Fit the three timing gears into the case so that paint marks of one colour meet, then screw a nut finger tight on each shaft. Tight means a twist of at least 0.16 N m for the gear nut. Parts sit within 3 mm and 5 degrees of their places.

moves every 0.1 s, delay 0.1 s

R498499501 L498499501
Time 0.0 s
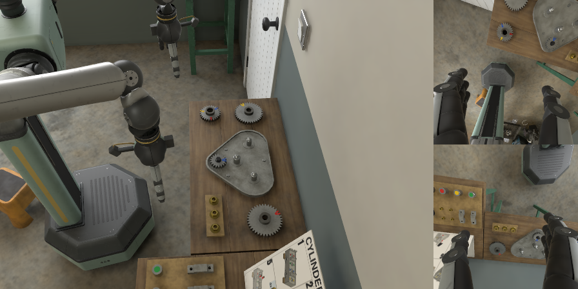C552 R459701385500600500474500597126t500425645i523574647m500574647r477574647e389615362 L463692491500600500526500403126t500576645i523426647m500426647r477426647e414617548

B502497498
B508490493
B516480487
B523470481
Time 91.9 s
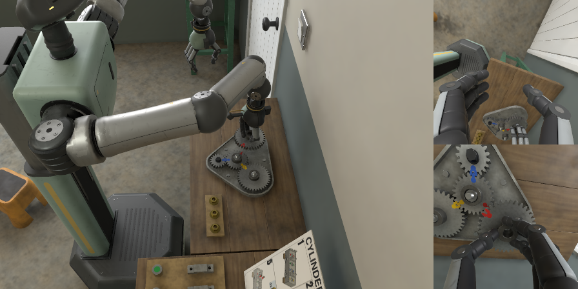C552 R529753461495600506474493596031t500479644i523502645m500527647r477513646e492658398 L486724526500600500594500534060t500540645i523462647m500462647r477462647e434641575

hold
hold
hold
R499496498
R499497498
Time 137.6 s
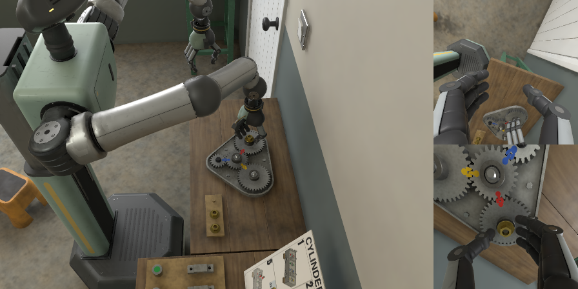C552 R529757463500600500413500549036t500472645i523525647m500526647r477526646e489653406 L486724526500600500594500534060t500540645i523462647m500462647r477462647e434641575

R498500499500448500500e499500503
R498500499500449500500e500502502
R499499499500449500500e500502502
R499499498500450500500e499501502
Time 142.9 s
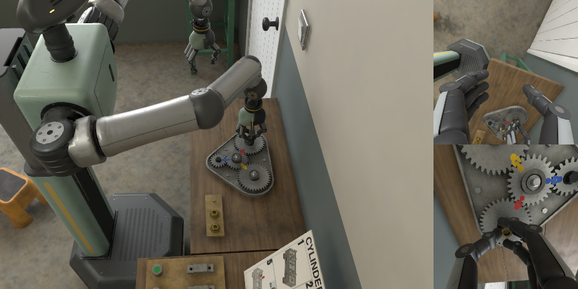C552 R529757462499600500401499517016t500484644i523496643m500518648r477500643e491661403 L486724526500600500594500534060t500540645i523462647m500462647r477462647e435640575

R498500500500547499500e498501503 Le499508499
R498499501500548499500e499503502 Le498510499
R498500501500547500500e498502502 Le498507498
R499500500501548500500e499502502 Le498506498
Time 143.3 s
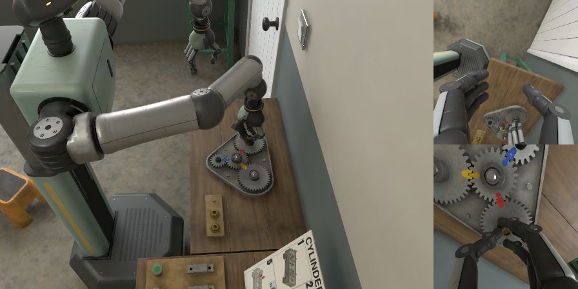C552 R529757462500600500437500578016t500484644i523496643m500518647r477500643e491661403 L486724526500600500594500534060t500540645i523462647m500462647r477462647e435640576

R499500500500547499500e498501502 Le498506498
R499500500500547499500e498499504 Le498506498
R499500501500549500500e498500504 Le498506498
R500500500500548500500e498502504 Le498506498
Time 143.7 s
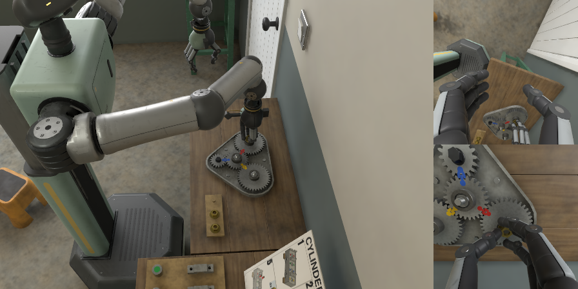C552 R529757462500600500505500600016t500484644i523496643m500518647r477500643e491661403 L486724526500600500594500534060t500540645i523462647m500462647r477462647e435640576

R500500500500547500500e498501504 Le498506498
R500500500500547500500 Le498506498
R500500500499545500500e498502504 Le498506498
R501500500499542500500 Le498506498
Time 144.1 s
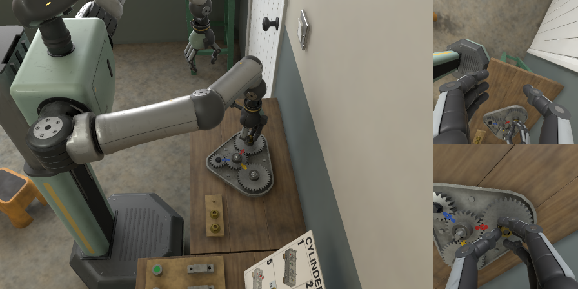C552 R528757462500600501570500572016t500484644i523496643m500518647r477500643e491661403 L486724526500600500594500534060t500540645i523462647m500462647r477462647e435640576

R501500500500535499500e498504504
R501499500500529499500 Le499503498
R501500499500522500500
R500500499500515500500i500499500r500499500e499504503
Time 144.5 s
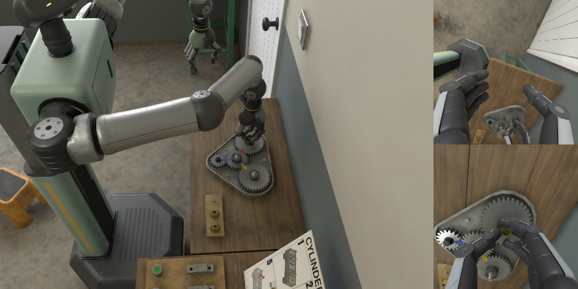C552 R528757462501600500595499530016t500483644i523496643m500517647r477500643e491664402 L486724526500600500594500534060t500540645i523462647m500462647r477462647e435642575

R500499499500508500500t500513495
Rm500486495
hold
hold
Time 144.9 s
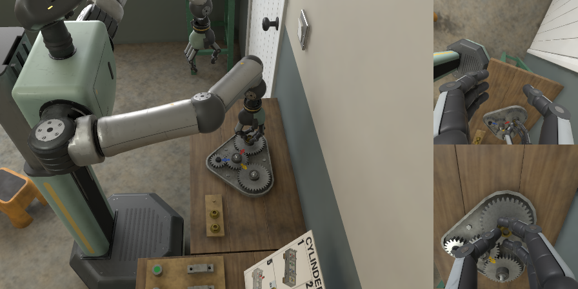C552 R528757462500600500598500520016t500484644i523495643m500518648r477499643e491664402 L486724526500600500594500534060t500540645i523462647m500462647r477462647e435641575

Rt500506498m500492498
Rt500499500m500499500
Ri500501500m500501500r500501500
Rt500499500
Ri500502500m500502500r500502500
Rt500499500i500502500m500502500r500502500
Rt500496500i500506501m500505500r500506501
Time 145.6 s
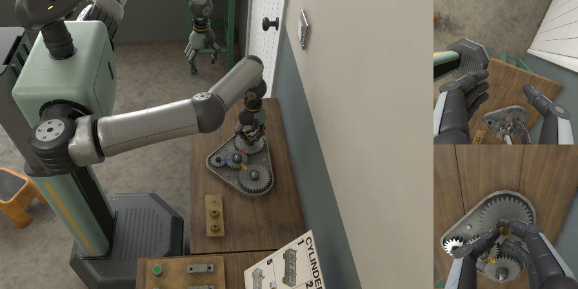C552 R529757462500600500598500520020t500481645i523496643m500519648r477501643e491664403 L486724526500600500594500534060t500540645i523462647m500462647r477462647e435641575

Rt500490499i500516502m500507499r500515502
Rt500485499i500518502m500509499r500520502
Rt500490500i500522502r500519502
Rt500496501i500518502m500503500
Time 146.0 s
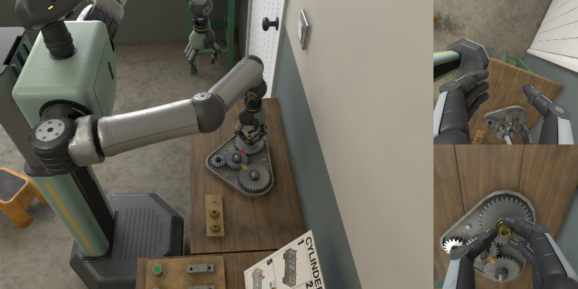C552 R529757462500600500598500520037t500471644i523511645m500526647r477516645e491664403 L486724526500600500594500534060t500540645i523462647m500462647r477462647e435641575

Rt500501501m500499500r500507501
R499500499
Rt500503500
hold
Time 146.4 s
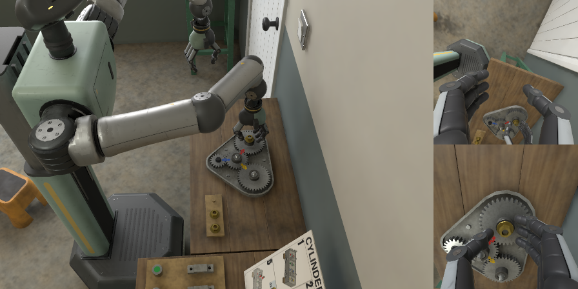C552 R529757462500600500598500520039t500470645i523525646m500527647r477525646e491664403 L486724526500600500594500534060t500540645i523462647m500462647r477462647e435641575

Rt500502500
hold
R499499499500497500500
R499499499500491500500
R499499499500483500500e498492504
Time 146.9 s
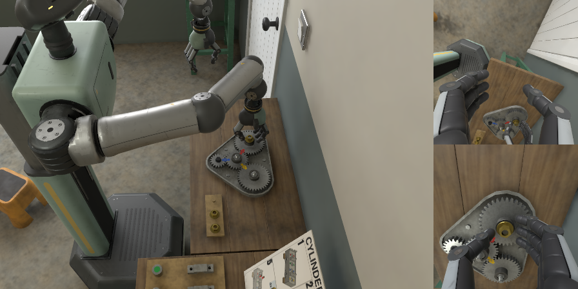C552 R529757462500600500597500524036t500472645i523525646m500526647r477525646e491663403 L486724526500600500594500534060t500540645i523462647m500462647r477462647e435641575

R498499499500476500500 Le501500500
R499498499500468500500
R499498500501460500500
R498501499500455500500
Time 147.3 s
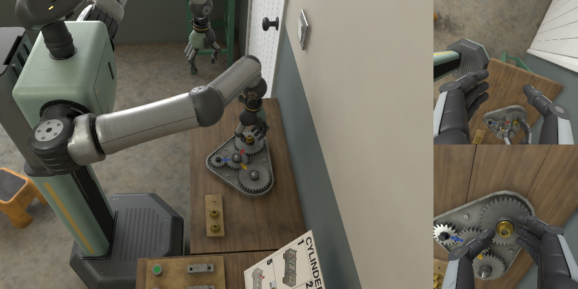C552 R529757462500600500579500561036t500472645i523525646m500526647r477525646e490658404 L486724526500600500594500534060t500540645i523462647m500462647r477462647e435641575

R499499498500452500500
R499498498500450500500
R499498498500448500500
R499499499500448500500e498495504
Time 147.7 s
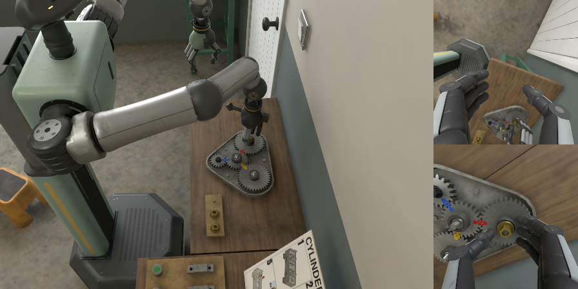C552 R529757462500600500518500598036t500472645i523525646m500526647r477525646e489653406 L486724526500600500594500534060t500540645i523462647m500462647r477462647e435641575

R499499499500449500500e499501502
R499499499500449500500e500501502
R498499499500449500500e500501502
R498499499501449500500e500502502
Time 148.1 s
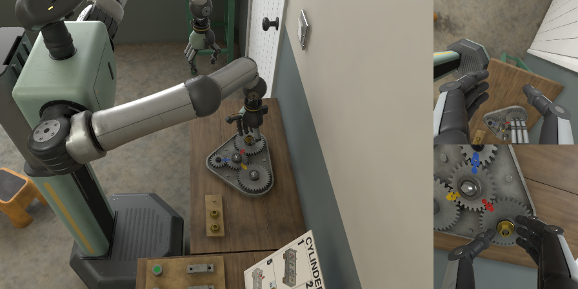C552 R529757462500600500452500588036t500472645i523525646m500526647r477525646e489653406 L486724526500600500594500534060t500540645i523462647m500462647r477462647e435641576

R498500499500449500500e499502502
R500498499500449500500e498500504
R499499499500449500500e499501504
R499499499500449500500e500502502
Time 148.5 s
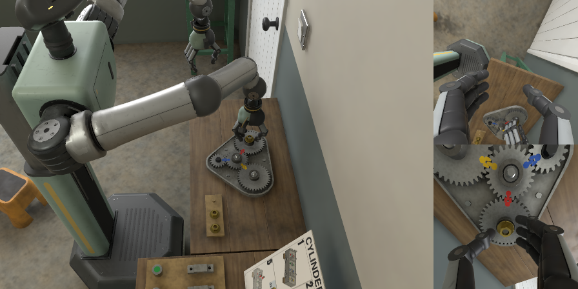C552 R529757463499600500402499519036t500472645i523525646m500526647r477525646e489652406 L486724526500600500594500534060t500540645i523462647m500462647r477462647e435642575

R499500499500449500500e500502502
R499500498500449500500e500503502
R500499498500449500500e500502501
R499499499500449500500e499502501
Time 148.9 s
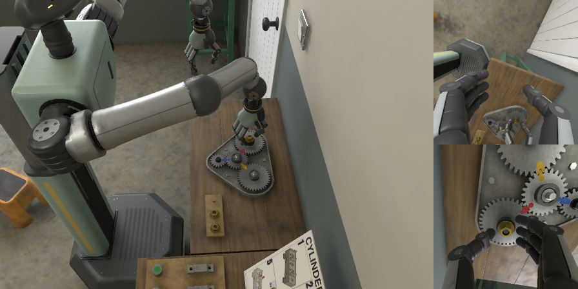C552 R529757463499600500416499446036t500472645i523525646m500526647r477525646e489653406 L486724526500600500594500534060t500540645i523462647m500462647r477462647e435641576

R499499499500449500500e499502502
R499499499500448500500e500501502
R499498499501449500500e500499502
R498499499500451500500e499501502
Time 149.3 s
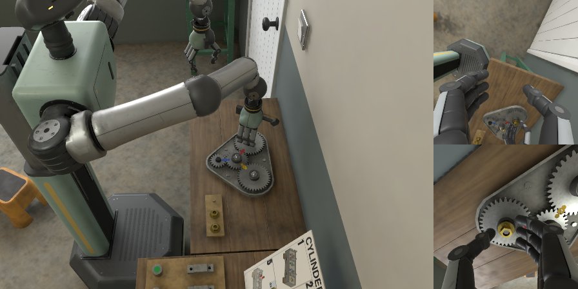C552 R529757463500600500479499402036t500472645i523525646m500526647r477525646e489652406 L486724526500600500594500534060t500540645i523462647m500462647r477462647e435641576

R499499499500453500500e499502502
R499499499500458500500
R499499498500465500500e500501502
R498499499500472500500
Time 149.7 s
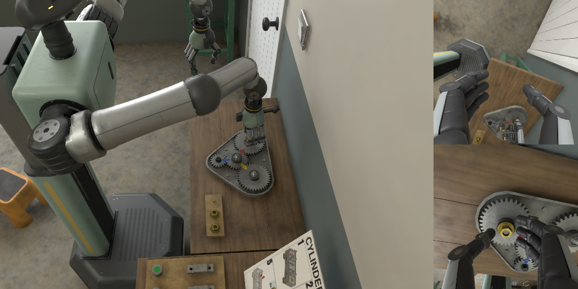C552 R529757462500600499544499410036t500472645i523525646m500526647r477525646e489652406 L486724526500600500594500534060t500540645i523462647m500462647r477462647e435641576

R499499499501480500500e500503501
R499499499501487500500
R499499499
hold
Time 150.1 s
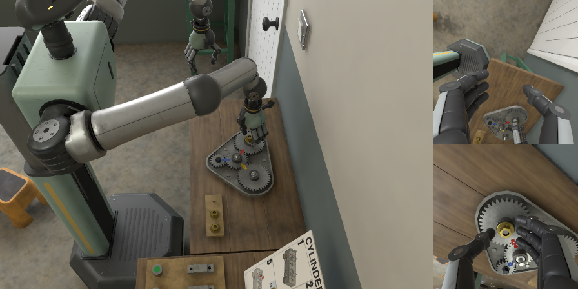C552 R529757462500600500567500425036t500472645i523525646m500526647r477525646e489652406 L486724526500600500594500534060t500540645i523462647m500462647r477462647e435642575

hold
hold
R499499499500491500500t500503500i500497500m500496500r500497500
R499499499500484500500t500505500i500496500m500495500r500496500
R499499499500489500500t500505500i500496500m500495500r500496500
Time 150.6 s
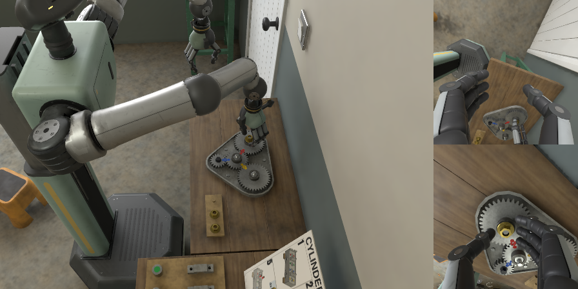C552 R529757462500600500573500432034t500473645i523524646m500525647r477524646e489651407 L486724526500600500594500534060t500540645i523462647m500462647r477462647e435641575

R499499498500496499500t500505500i500496500m500495500r500496500
Rt500505500i500496500m500495500r500496500
R499499499500500500500t500505500i500496500m500495500r500496500
Rt500505500i500496500m500495500r500496500
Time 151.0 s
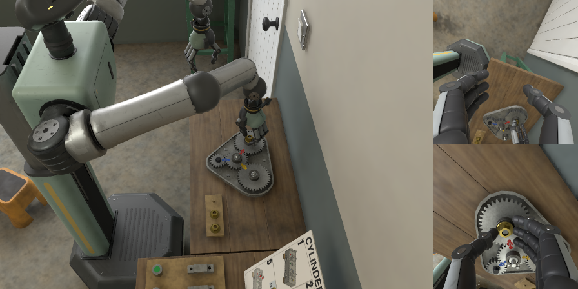C552 R529757462500600500577499437022t500479645i523520646m500519647r477519646e488650407 L486724526500600500594500534060t500540645i523462647m500462647r477462647e435641575

Rt500505500i500496500m500495500r500496500
Rt500499500i500496500m500495500r500496500
Rt500499499i500496500m500499499r500496500
Ri500496500r500496500
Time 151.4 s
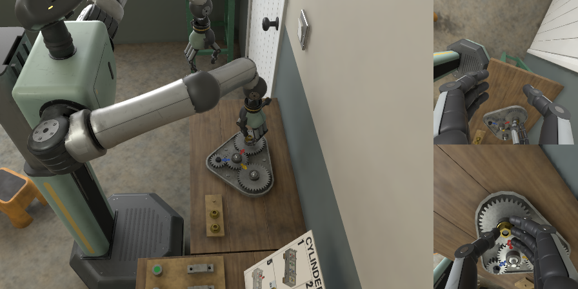C552 R529757462500600500577500437018t500480645i523514646m500516647r477514646e488650407 L486724526500600500594500534060t500540645i523462647m500462647r477462647e435641575

Ri500496500m500500499r500496500
Ri500496500r500496500
Rt500499500i500496500r500496500
R499499499500501500500i500496500r500495500
R499499499500506500500i500496500r500495500
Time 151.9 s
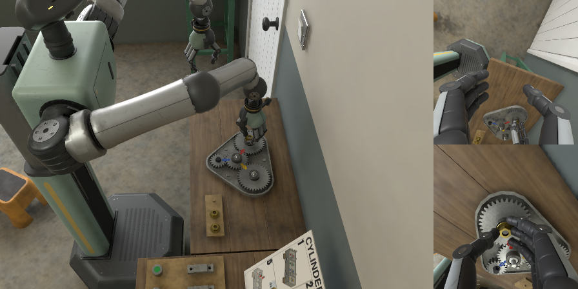C552 R529757462500600500577500436019t500480644i523510646m500516647r477509646e488651407 L486724526500600500594500534060t500540645i523462647m500462647r477462647e435641575

R498499499500512500500i500495500r500495500
R498499499500517500500t500503499i500499499m500498499r500499499
R499499499500519500500t500511497i500496498m500494498r500496498
R499499499500519500500t500518493i500493496m500489496r500493496
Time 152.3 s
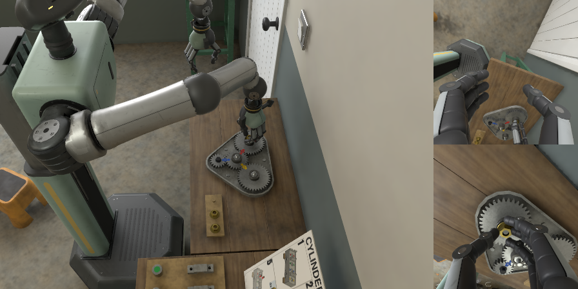C552 R529757462500600499563500422019t500480644i523506646m500517647r477505646e489652406 L486724526500600500594500534060t500540645i523462647m500462647r477462647e435642575

R499499499500519500500t500518492i500492496m500487495r500492496
R499499499500518499500t500517492i500493497m500485495r500493497
R500499498500515499500
R500499498501508500500t500515494m500483494
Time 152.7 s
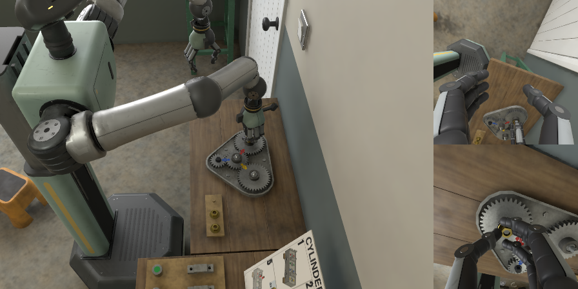C552 R528757463500600499540499408016t500485643i523498642m500518647r477497642e489654406 L486724526500600500594500534060t500540645i523462647m500462647r477462647e435641575

hold
Rm500482494
hold
R500500498500501500500
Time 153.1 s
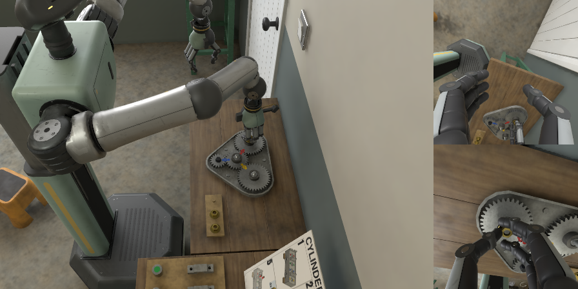C552 R528757463500600500535500406016t500485643i523497642m500518647r477496642e490655405 L486724526500600500594500534060t500540645i523462647m500462647r477462647e435641575

R500500498500508500500t500515493m500481493r500499500
R500499498500514500500
R500499497501517500500
R500499497501519500500
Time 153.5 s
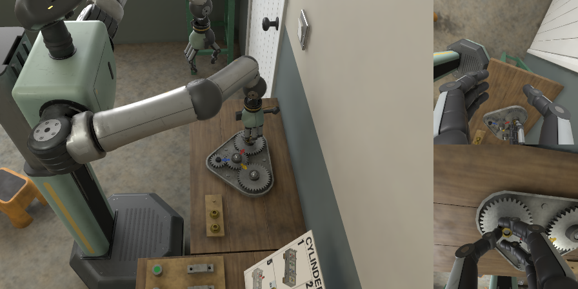C552 R529757463500600499518499402015t500485643i523497642m500518647r477495642e490656405 L486724526500600500594500534060t500540645i523462647m500462647r477462647e435641575

R499499497500519500500
R499499498500517500500
R499499498500510499500
hold
